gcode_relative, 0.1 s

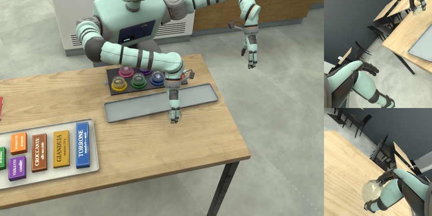R 687 -79 876, 2 0 -100, 88 -48 1, 53, tips 13 6 105, 17 72 106, 3 71 105. L 597 339 931, 0 0 -100, -97 26 0, 72, tips 13 3 104, 17 -81 106, 4 -81 106. Base. Camera 1335 -523 1822, -56 33 -76, 48 88 3

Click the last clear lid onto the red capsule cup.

T1 G91 G1 X-20.0 Y13.9 Z-0.5 A0.1 B0.4 C1.1 S38.3
T2 G91 G1 X0.3 Y0.1 Z-0.3 A0.0 B0.0 C0.0 S72.3
